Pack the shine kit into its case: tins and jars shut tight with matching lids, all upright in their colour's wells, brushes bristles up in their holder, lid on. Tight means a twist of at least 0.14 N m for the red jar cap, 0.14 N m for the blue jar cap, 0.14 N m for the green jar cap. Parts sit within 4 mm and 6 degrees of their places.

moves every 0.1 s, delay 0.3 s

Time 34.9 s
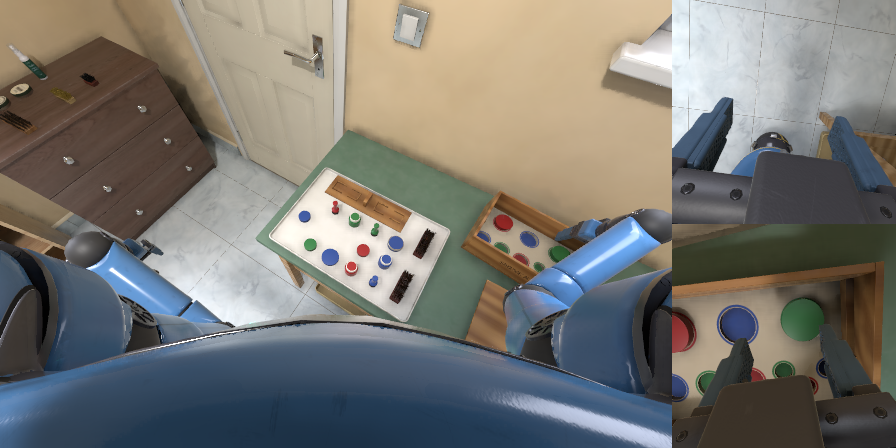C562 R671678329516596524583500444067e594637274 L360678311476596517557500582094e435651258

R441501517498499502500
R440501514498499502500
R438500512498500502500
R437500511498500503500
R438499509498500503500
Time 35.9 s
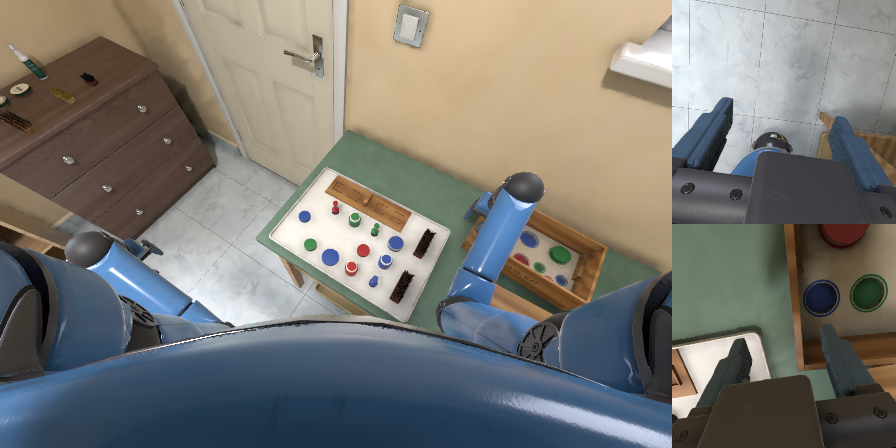C562 R604677346511598516583500444069e563648270 L360678311476596517557500582094e435651258

R436504496498500503500
R437505494498500502500
R438506492498500502500
R438506490497500503500
R439505489497499503500
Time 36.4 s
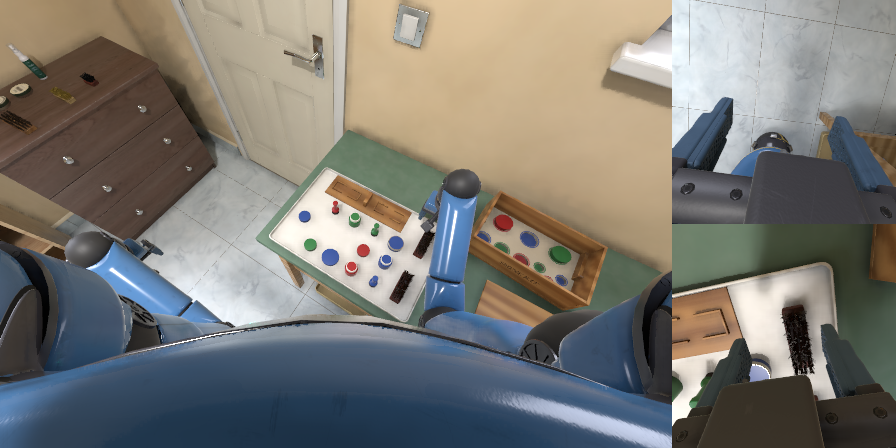C562 R570679346508599511583500445069e554650266 L360678311476596517557500582094e435651258

R440505489498499503500
R440506488498500503500
R440507485498500503500
R441508481497500503500
R441511479497500502500
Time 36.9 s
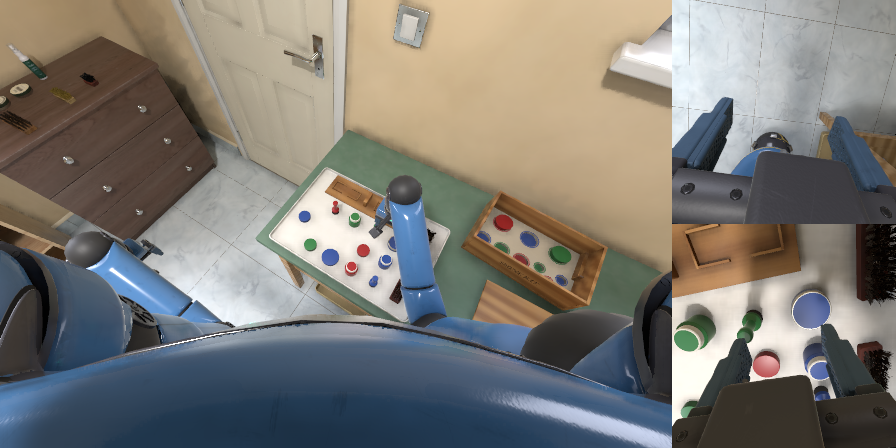C562 R536682340505600507584500445069e548650263 L360678311476596517557500582094e435651258

R443515478497500502500
R450521480497499502500
R461526484498499502500
R477523491499500502500
R491517497
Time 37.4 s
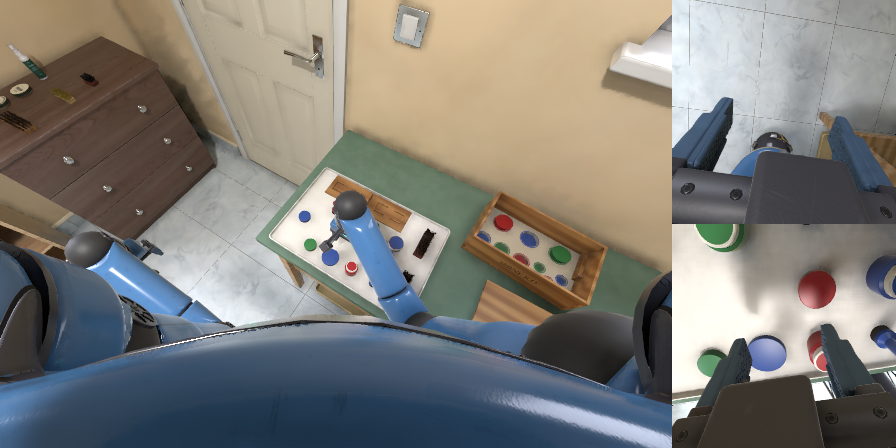C562 R504687330502600502583500445069e542650263 L360678311476596517557500582094e435651258

R498509500
hold
hold
R500500500
R500501500
